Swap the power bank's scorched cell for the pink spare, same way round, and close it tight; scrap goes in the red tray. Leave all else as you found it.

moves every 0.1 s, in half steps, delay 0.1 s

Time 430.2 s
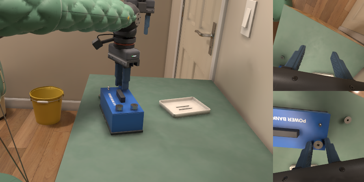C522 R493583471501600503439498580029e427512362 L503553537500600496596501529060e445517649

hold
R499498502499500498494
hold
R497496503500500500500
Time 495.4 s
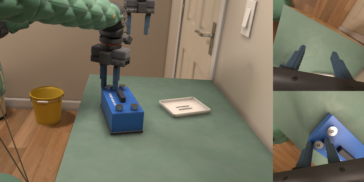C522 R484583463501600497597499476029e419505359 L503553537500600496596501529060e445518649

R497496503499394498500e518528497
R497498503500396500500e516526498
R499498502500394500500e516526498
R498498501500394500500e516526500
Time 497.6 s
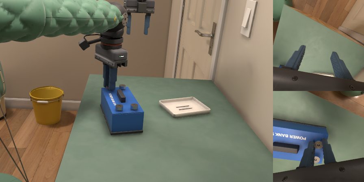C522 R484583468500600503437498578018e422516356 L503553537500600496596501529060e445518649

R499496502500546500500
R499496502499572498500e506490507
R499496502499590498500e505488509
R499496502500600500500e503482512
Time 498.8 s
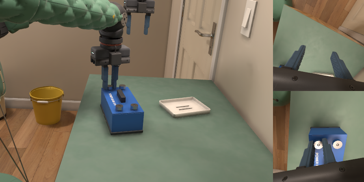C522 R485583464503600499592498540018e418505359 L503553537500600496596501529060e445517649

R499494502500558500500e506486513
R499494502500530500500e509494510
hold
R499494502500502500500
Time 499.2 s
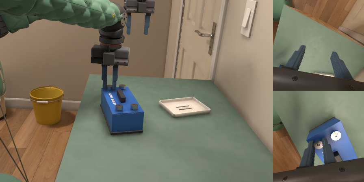C522 R485583464502600498600498496018e418501361 L503553537500600496596501529060e445517649

hold
R499494502500502500500
R499496502500514500500
R499496502500528500500
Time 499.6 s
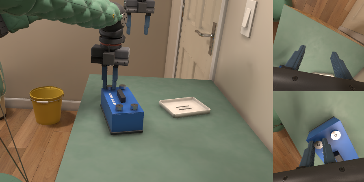C522 R484583464502600498600498494018e417501361 L503553537500600496596501529060e445517649

R499496502500534500500
R499496502500534500500
R499496502500536500500
R499496502500534500500
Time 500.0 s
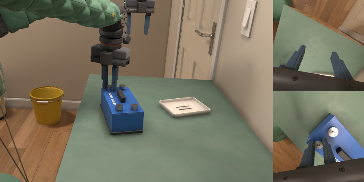C522 R484583463501600498595498470018e417499362 L503553537500600496596501529060e445517649

R499496502499522498500
Re512506505
hold
R499496502500500500500
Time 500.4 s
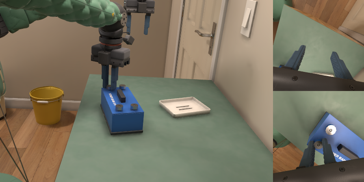C522 R484583463501600497591498458018e417498362 L503553537500600496596501529060e445517649

hold
R499496502500502500500
R499496502500514500500
R499496502500528500500
R499496502500536500500
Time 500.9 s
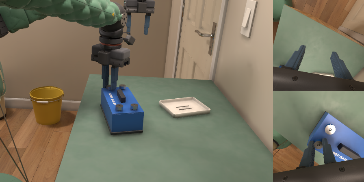C522 R484583463500600497588498452018e417497363 L503553537500600496596501529060e445517649

R498496501500536500500
R498496501500536500500
R498496501500534500500
R498496501500524500500
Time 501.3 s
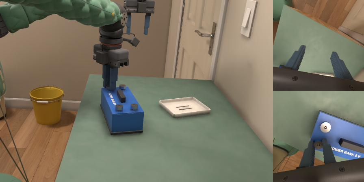C522 R483583463499600497571499429019e416494364 L503553537500600496596501529060e445517649

hold
hold
R498496501499516498500
R498496501499532498500e509496512
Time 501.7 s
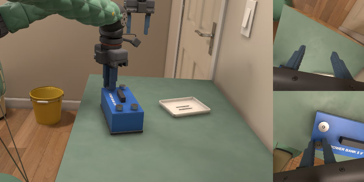C522 R483583463499600497568499426019e415493364 L503553537500600496596501529060e445517649

R499496502498538501500
R499496502498538501500
R499496502500536500500
R496496501500534500500
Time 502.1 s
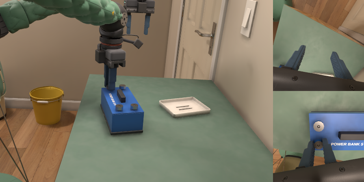C522 R482583464499600497546498411020e415491366 L503553537500600496596501529060e445517649

R496496501500520500500
R497496503500508500500
hold
hold
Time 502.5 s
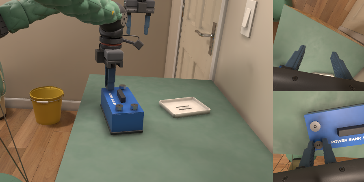C522 R482583464498600497535498406020e414489367 L503553537500600496596501529060e445517649

R499496502500514500500
R499496502500530500500
R496496501499536498500
R496496501499536498500
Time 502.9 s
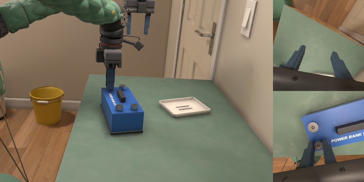C522 R482583464498600498521498402019e414488368 L503553537500600496596501529060e445517649

R497496503500534500500e509496512
R499496502500532500500
R499496502500518500500
R499496502500508500500
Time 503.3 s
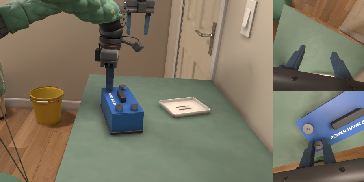C522 R482583464498600498498498400019e413485369 L503553537500600496596501529060e445518649

hold
hold
R497494503500516500500
R497494503500530500500
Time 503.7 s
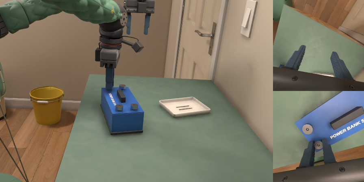C522 R481583464497600498493498400019e413484370 L503553537500600496596501529060e445518649

R497494503500536500500
R499496502500538500500
R499496502500538500500
R499496502500534500500e514504505
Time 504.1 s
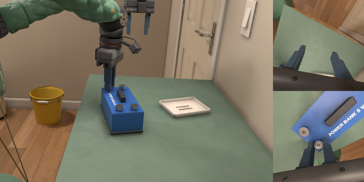C522 R481583465497600499471498404020e412482372 L503553537500600496596501529060e445518649

R497496503500522500500e516514498
R499496502e515512500
Re514506505
hold
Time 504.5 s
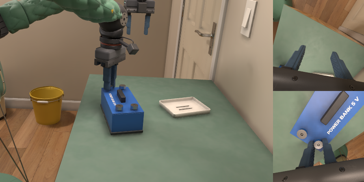C522 R481583465496600499459498409020e412482372 L503553537500600496596501529060e445518649

R499496502499502498500
R499496502499514498500
R499496502500528500500
R499496502500536500500e515508502
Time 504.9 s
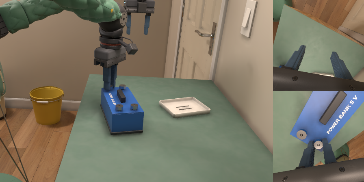C522 R481583465497600499453498412020e412481372 L503553537500600496596501529060e445518649

R499496502500536500500e518524491
R498496501502536499500e515516496
R499496502500532500500e510500508
R497496503499520498500e511496511
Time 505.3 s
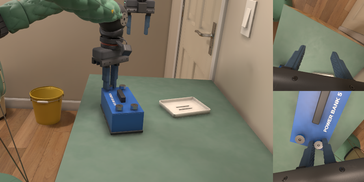C522 R481583466497600501431498427019e412483371 L503553537500600496596501529060e445518649

hold
R497496503500502500500
hold
R499496502500502500515
R499496502500502500512
